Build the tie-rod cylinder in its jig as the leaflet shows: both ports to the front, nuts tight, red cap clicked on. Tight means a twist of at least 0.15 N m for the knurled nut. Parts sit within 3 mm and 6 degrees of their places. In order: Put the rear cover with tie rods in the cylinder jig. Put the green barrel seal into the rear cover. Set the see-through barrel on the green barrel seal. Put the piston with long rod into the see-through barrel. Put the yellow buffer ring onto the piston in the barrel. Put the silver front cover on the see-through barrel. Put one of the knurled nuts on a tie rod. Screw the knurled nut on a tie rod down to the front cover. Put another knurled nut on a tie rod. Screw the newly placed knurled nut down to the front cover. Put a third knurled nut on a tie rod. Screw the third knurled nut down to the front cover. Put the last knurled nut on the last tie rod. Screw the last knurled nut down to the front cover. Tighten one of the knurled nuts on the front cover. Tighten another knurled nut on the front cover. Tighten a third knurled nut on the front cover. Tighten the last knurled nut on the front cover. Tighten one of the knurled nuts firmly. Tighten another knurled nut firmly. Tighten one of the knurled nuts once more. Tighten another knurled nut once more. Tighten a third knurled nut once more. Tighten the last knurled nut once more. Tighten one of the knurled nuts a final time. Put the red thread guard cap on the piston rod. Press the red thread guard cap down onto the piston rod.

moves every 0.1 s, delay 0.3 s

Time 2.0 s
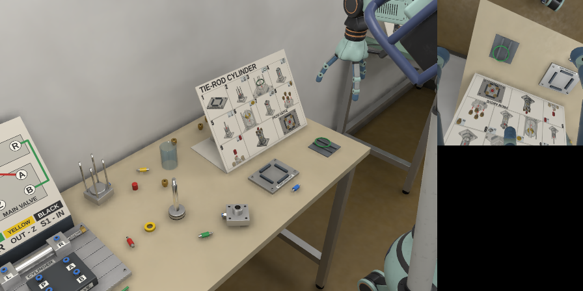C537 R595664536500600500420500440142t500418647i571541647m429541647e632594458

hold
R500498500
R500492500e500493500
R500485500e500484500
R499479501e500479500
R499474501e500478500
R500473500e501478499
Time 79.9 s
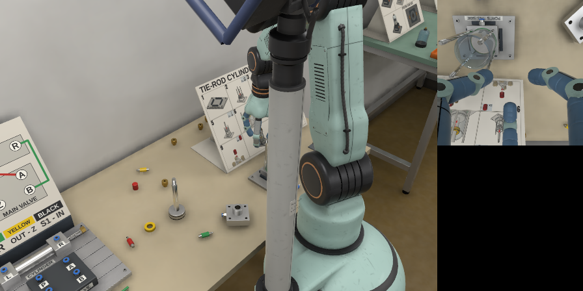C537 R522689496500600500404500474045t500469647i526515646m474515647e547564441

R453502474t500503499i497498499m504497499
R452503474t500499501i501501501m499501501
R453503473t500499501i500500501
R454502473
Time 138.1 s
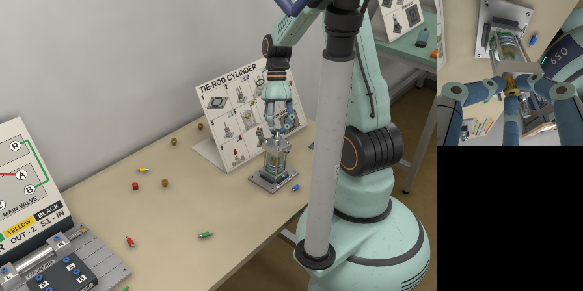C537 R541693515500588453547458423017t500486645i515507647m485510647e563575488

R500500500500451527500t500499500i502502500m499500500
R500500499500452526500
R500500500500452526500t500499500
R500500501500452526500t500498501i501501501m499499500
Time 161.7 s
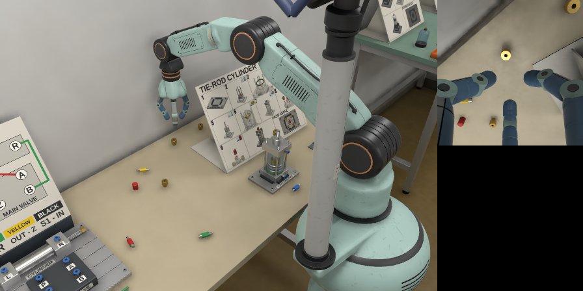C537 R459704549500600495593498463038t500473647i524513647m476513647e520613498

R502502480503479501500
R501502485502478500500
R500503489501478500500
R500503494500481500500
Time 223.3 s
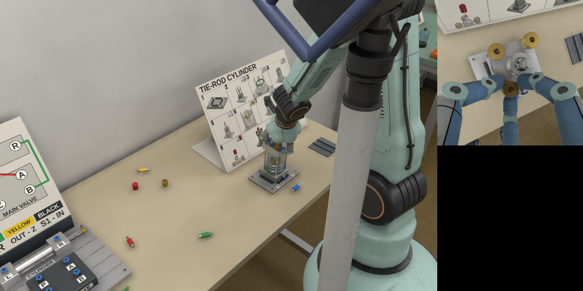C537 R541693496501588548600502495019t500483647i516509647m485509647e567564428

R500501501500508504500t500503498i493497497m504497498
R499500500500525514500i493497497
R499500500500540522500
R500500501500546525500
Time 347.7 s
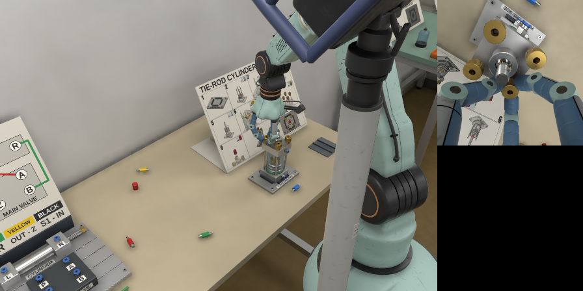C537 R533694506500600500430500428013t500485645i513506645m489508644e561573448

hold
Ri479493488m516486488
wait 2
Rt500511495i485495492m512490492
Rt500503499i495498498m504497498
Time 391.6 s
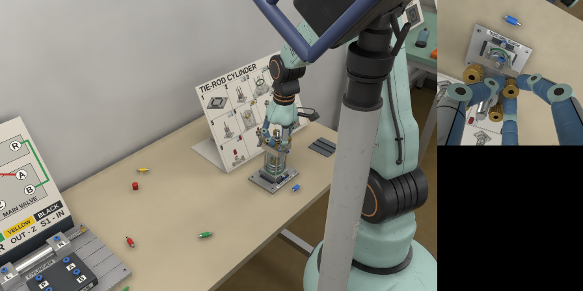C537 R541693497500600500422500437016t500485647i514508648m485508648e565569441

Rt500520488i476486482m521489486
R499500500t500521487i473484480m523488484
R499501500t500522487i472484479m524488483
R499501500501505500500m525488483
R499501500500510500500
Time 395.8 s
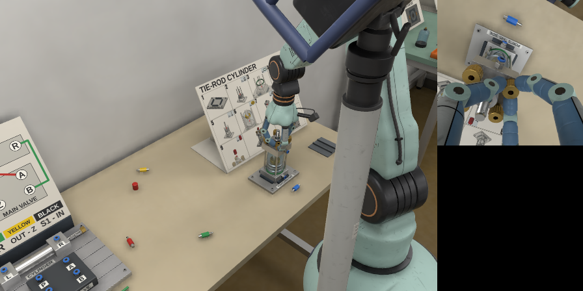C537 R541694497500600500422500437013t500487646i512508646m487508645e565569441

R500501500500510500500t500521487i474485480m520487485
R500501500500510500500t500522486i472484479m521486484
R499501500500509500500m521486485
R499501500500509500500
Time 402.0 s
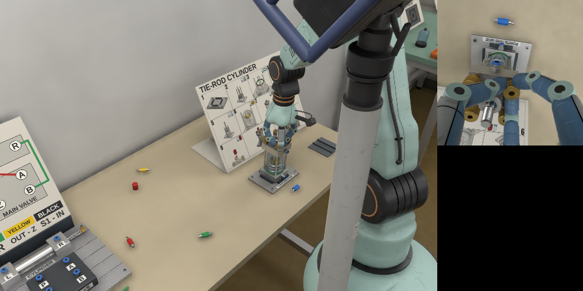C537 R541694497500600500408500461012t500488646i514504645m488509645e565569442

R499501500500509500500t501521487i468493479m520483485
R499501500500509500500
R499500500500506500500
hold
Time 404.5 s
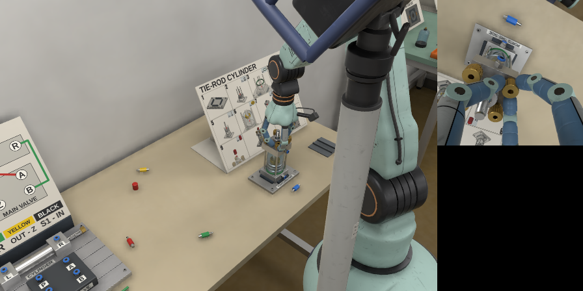C537 R541693497500600500423500437016t500485648i514508648m485509647e565569441

Rt500511495
hold
Ri488492493
R500501500m508495496
hold
R500501500
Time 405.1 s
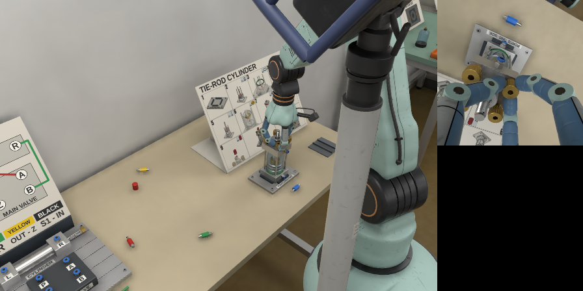C537 R541694497500600500423500437013t500486646i513508646m486508645e565569441

hold
Rt500511494i487491492m509495495
Rt500512494i486490491m511494494
Rt500513493i484489489m512493493
R499501500t500514493i483488489m513492493
R499501500500504500500
R500501500500507500500t500513494i485489491m511493494
R500501500500509500500t500514493i483489489m512492493
R500501500500509500500
hold
Rm511491493
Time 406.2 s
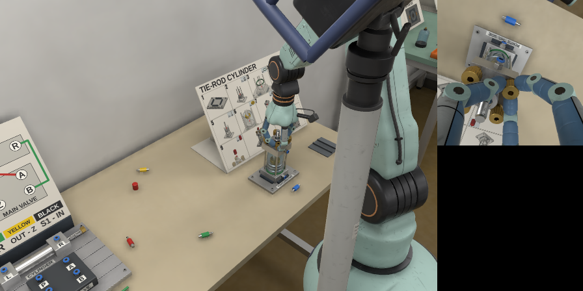C537 R541694497500600500417500444013t500486646i513507646m487509645e565569442

hold
hold
R500501500500508500500
R500501500500515500500
R500501500500517500500i481491489m510489494
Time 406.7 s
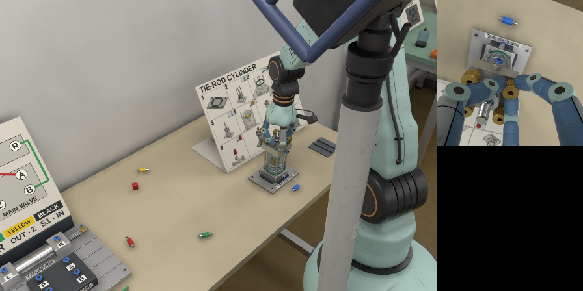C537 R541694497500600500415500447013t500486646i513506646m487509645e565569442

R500501500500517500500
R500501501500511500500
Ri481494490m510488493
hold
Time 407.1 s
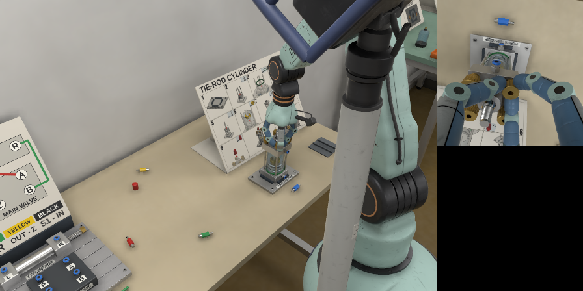C537 R541694497500600500406500465013t500486646i514505646m487510645e565569442

hold
Rt500507497i490497496m505493497
Rt500499500i499500500m500500501
Rt500498500i502501500m498501500
Rt500496500i503502500m496502500
Rt500492500i505505500m492503500
Ri505506500m490503501
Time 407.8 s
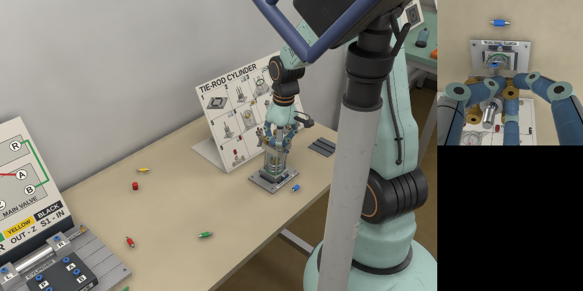C537 R541694497500600500404500471016t500485647i515505647m487511646e565569442

Ri503505500m488503502
Rm488502502
R499501501i500501500m489502502
Rm490501502
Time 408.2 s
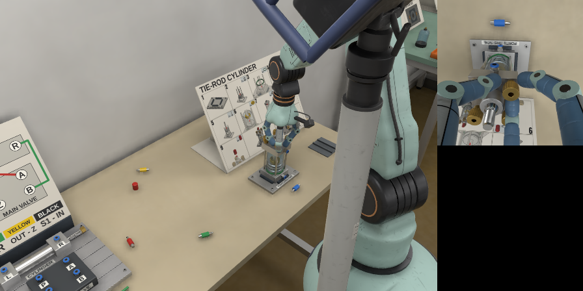C537 R541694497500600500404500471028t500477647i520510647m483513645e565569442

Rm491500502
R500501501500501500500
hold
Rm495498501
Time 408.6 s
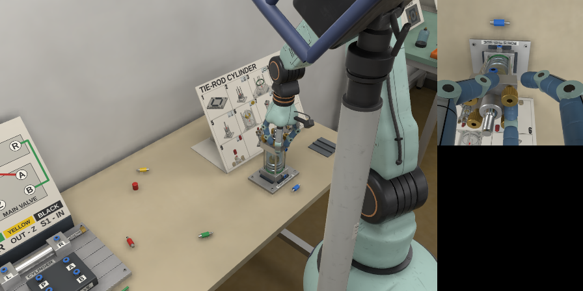C537 R541694497500600500404500471033t500477647i520511647m477515646e565569441

R500500501500494500500
R500499501500483500500m496497500
R500498501500476500500m498498500
R499499501500475499500
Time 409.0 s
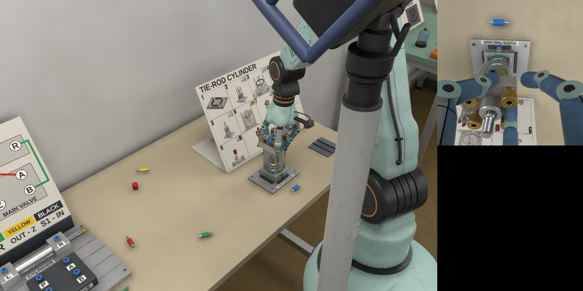C537 R541694497500600500405500470034t500477647i520511647m475515647e565569441

R499500501500481499500t500512500i490494500m511497500
R499500501499491500500m511497500
R500500500t500508500i490495500m513496500
R500500500500500500500t500502499i498499499m504499499
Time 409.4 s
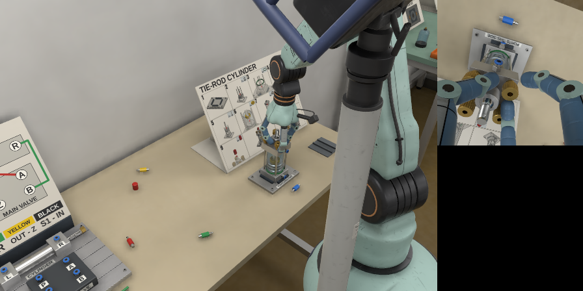C537 R541693497500600500421500438029t500479647i519510647m476511647e565569441

Rt500510494i487493492m509495494
Rt500518490i478487484m518490487
hold
R500500500t500518490i477486484m518489488
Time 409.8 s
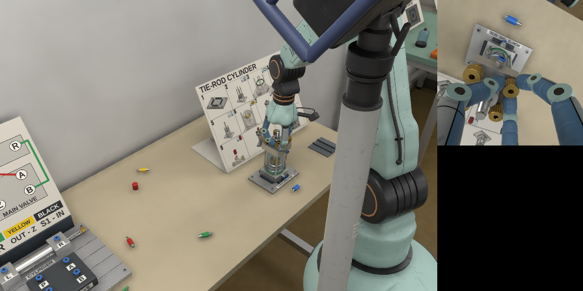C537 R541693497500600500422500437016t500485647i514508648m485508647e565569441

Rt500516491i480488486m515491490
R500501500
R500501500500502500500
R499501500500506500500
R499501500500508500500
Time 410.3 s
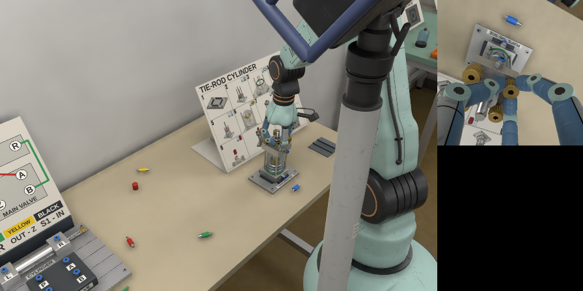C537 R541694497500600500422500437013t500487646i513507646m487508645e565569441

R500501500500509500500t500517491i479487486m516489490
R500501500500509500500t500519489i476486483m518488488
R499501500500509500500t500521487i473485480m520486485
R499501500500509500500t500522487i471485479m521485485
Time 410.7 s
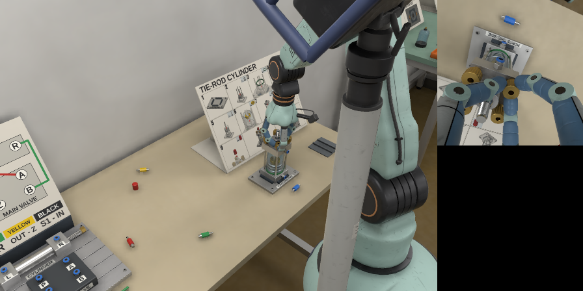C537 R541694497500600500416500445013t500487646i514506646m487508645e565569441

R500501500500509500500i471486479
R500501499500510500500i470487479m520484485
R500501499500510500500
R499501500500509500500
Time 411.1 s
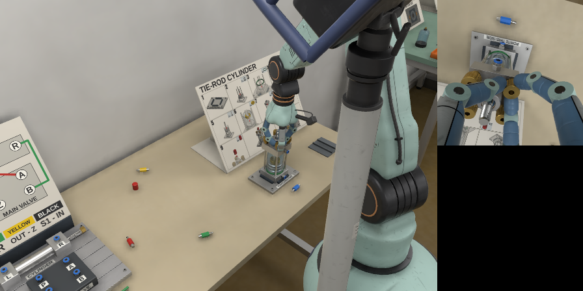C537 R541694497500600500410500457013t500487646i514505646m488509644e565569442

R499501500500509500500
R499501500500507501500i470489479
hold
R499501500500501500500i470491479m520483485
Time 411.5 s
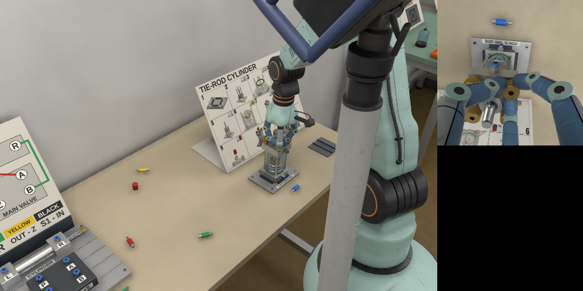C537 R541694497500600500405500470012t500487646i514504646m487508644e565569442

hold
Rt501522486i469492480
Rt500512494i484495492m511491494
Rt500500501i500500501m501500500
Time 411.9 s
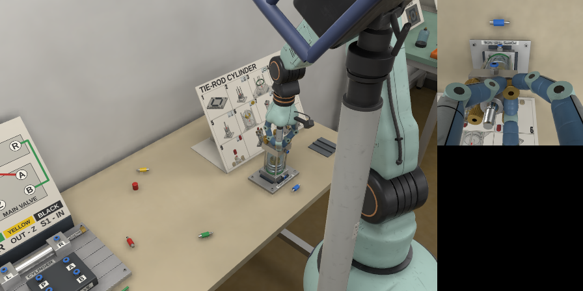C537 R541694497500600500404500473012t500487646i514503645m487509645e565569441

Rt500498500i502501500m498501500
Rt500496500i503502500m497502500
Rt500493499i505505499m493503500
Rt500492499i505507500m491504501
Rt500495500i503506500m489505502
Ri501503501m488505503
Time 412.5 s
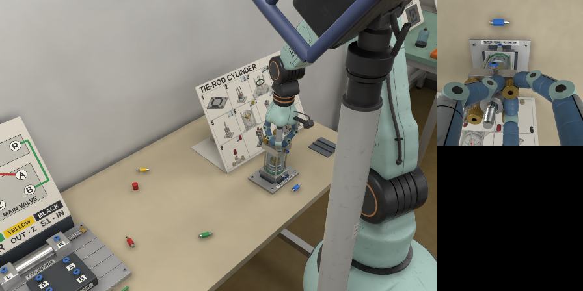C537 R541694497500600500404500473018t500483646i517505646m486509644e565569441

Rm489505503
Rm490504503
Ri499501500m491504502
R500501501m493503502
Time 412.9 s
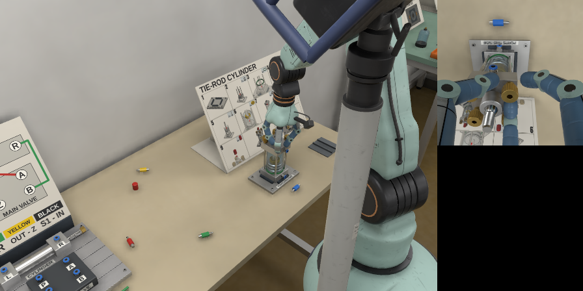C537 R541694497500600500404500473031t500477646i520511646m480512645e565569441

Rm494502502
Rm496501501
Rm497500501
Rm498499500
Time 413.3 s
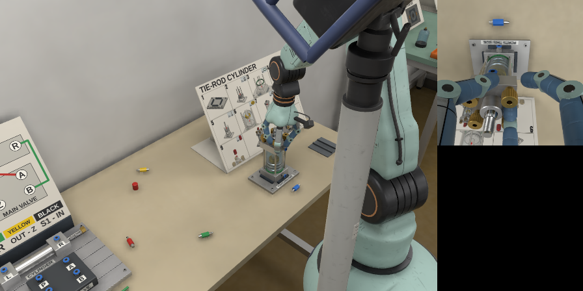C537 R541694497500600500404500473035t500477646i520512647m474515647e565569441

Rt500502500i499499500m504497500
Rm505496499
R499500501m505497499
Rt500503500i496497499m502498499
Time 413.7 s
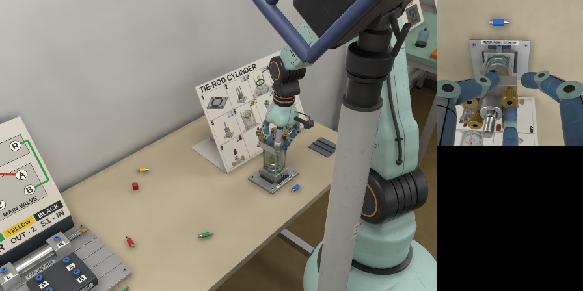C537 R541694497500600500404500473033t500477646i520512647m476515647e565569441

Rt500507497i490494496m506496497
R500500501t500513495i483490492m512492494
Rt500498501i502501501m498500502
Ri505503502
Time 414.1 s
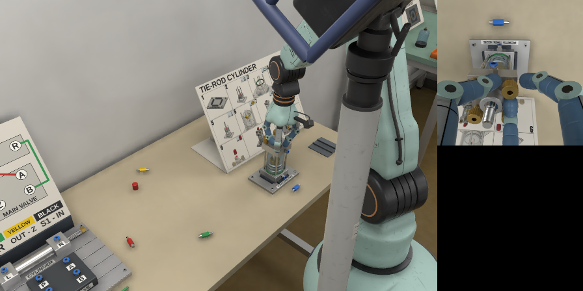C537 R541694497500600500404500473020t500482646i515509645m484510645e565569441

Rt500494502i506503502m495503503
Rt500498501m496502503
Ri501500500m496502502
R500500500500496500500m496502502
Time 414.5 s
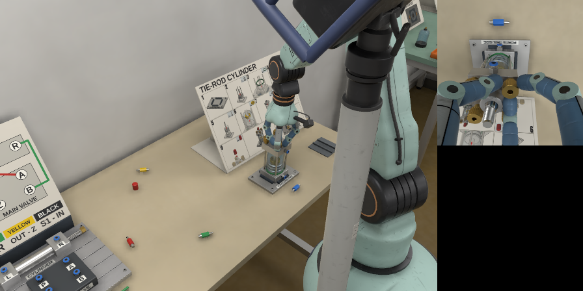C537 R541694497500600500404500473023t500480647i517510646m484509646e565569441

R500500500500485500500i499500500
R500500500500476500500m497502501
R500500500500472500500
R500500500500475500500t500506500i492495500m506496499
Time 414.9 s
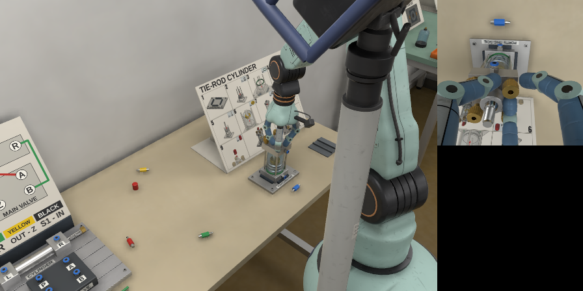C537 R541693497500600500409500459026t500479647i518510646m481510648e565569441

R500500500500487500500i491495500m507496499
Rt500506500i495497500m507496499
Rt500506499i500500499
Rt500507497i491495495m510495495
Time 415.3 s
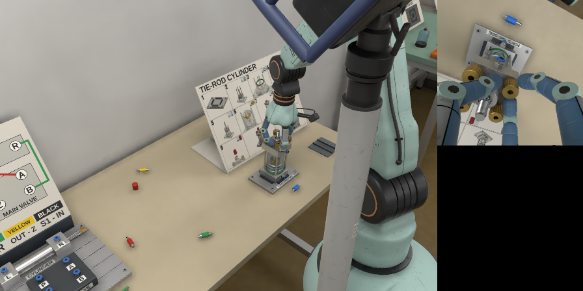C537 R541693497500600500423500436017t500484647i514508647m484509648e565569441

Rt500513493i482490489m517490489
Rt500514492i480488488m519489488
hold
Rt500513493i481490489
R500501500
R500502500500501500500
R500502500500505500500
R500502500500509500500t500515492i479488487m520489487
R500502500500511500500t500516491i477487485m522487486
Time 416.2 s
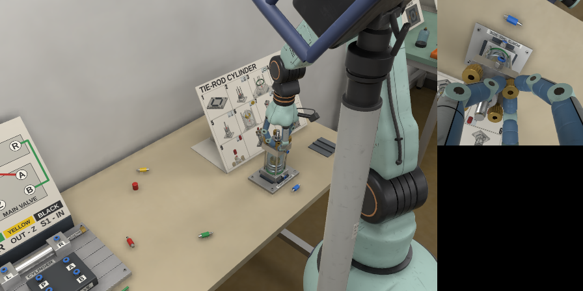C537 R541694497500600500423500436013t500486646i512507647m487508647e565569441

R500501500500511500500t500518490i474487483m523485484
R500501500500511500500
R500501500500511500500i474489483m522484484
R500501500499511500500m521483484
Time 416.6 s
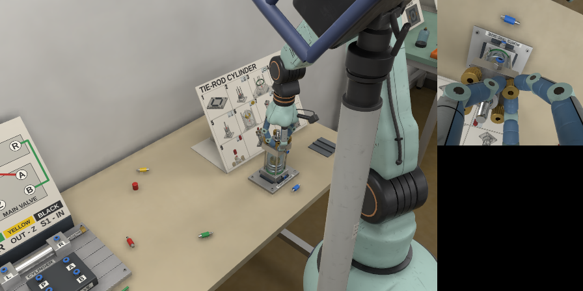C537 R541694497500600500415500448013t500486646i513506647m488509646e565569441

R500501500499511500500
R500501500500511500500i473491483m520481484
R499501500500510500500
R499501500500510500500i473493484m520480484
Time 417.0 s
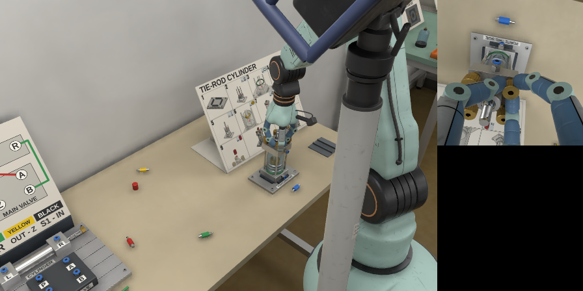C537 R541694497500600500408499460013t500486646i514504646m489510646e565569441

R500501501500509500500
Rt501518489i472495484m519478484
hold
Rt501518490i471497484m518477484
